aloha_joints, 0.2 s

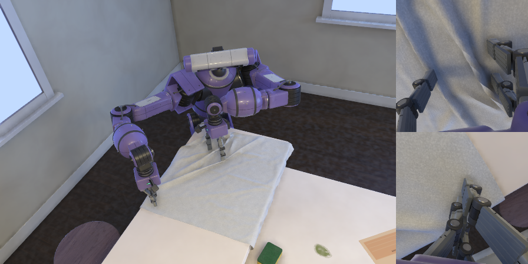R joints 93 96 -54 81 -81 99 13, 577 -488 17, 0 0 -100, -4 -100 0, 0. L joints 130 34 -71 106 -81 94 13, 444 -145 25, 11 0 -99, -99 -2 -11, 84. Torso joints 415. Camera 1471 -482 1111, -73 18 -66, 32 94 -10
[2.264, 0.587, -1.240, 1.846, -1.408, 1.639, 0.220, 0.66, 1.625, 1.670, -0.944, 1.411, -1.420, 1.723, 0.235, 0.00, 0.415]

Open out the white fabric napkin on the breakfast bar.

[2.276, 0.569, -1.240, 1.880, -1.402, 1.642, 0.286, 0.78, 1.620, 1.672, -0.946, 1.413, -1.420, 1.714, 0.232, 0.00, 0.414]
